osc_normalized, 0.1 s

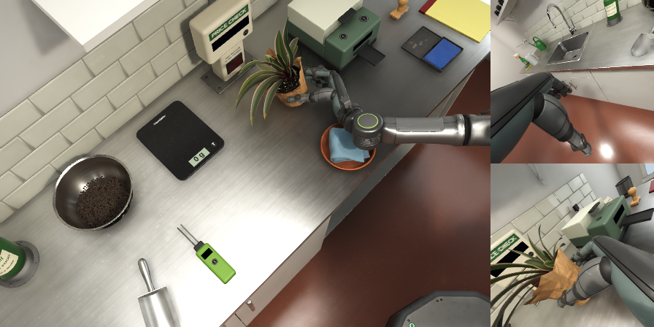R 597 -729 990, 90 -33 -29, -34 -94 0, 81, tips 16 4 151, 24 104 153, 5 102 149, -15 108 145, -33 110 129. L 729 265 1125, 0 0 -100, -100 0 0, 114, tips 18 13 147, 25 -124 148, 5 -124 149, -15 -125 145, -33 -123 122. Camera 655 -10 2009, 8 -42 -90, -100 -2 -8

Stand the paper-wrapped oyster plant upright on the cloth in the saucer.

[0.000, 0.000, 0.000, 0.000, 0.000, 0.000, -0.25, 0.000, 0.000, 0.000, 0.000, 0.000, 0.000, 0.000, 0.000, 0.000, 0.000, 0.000, 0.000, 0.000, 0.000, 0.000, 0.000, 0.000, 0.000, 0.000, 0.000, 0.000, -1.00, 0.000, 0.000, 0.000, 0.000, 0.000, 0.000, 0.000, 0.000, 0.000, 0.000, 0.000, 0.000, 0.000, 0.000, 0.000]
